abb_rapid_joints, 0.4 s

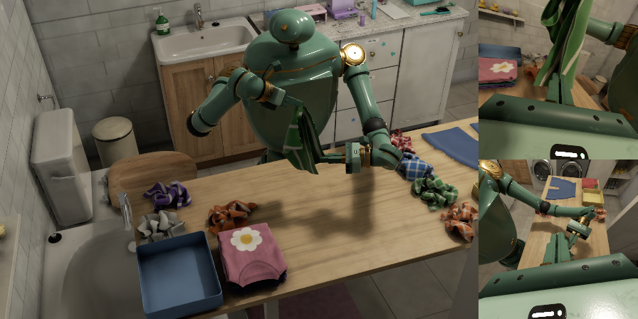R joints 101 39 -41 87 163 -114 -9, 492 -129 421, -10 82 -56, 95 25 21, 2. L joints 65 0 -23 65 144 -114 -30, 536 -52 212, -40 -91 -9, -91 40 0, 2. Torso joints 236. Base. Camera 1736 -585 1243, -77 16 -62, 26 96 -7
T_ROB_R: MoveAbsJ [100.8,38.6,-41.4,87.3,162.8,-114.0,-8.6], vmax, fine, tool0;
T_ROB_R: g_MoveTo 1.9;
T_ROB_L: MoveAbsJ [64.6,0.5,-23.0,64.7,143.7,-114.3,-29.6], vmax, fine, tool0;
T_ROB_L: g_MoveTo 1.9;
Set_torso [235.6];
Set_base [0.0,0.0,0.0];

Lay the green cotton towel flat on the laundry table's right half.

T_ROB_R: MoveAbsJ [100.9,38.6,-41.4,87.3,162.8,-114.0,-8.5], vmax, fine, tool0;
T_ROB_R: g_MoveTo 0.0;
T_ROB_L: MoveAbsJ [64.5,0.7,-23.0,65.3,143.8,-114.2,-29.3], vmax, fine, tool0;
T_ROB_L: g_MoveTo 0.0;
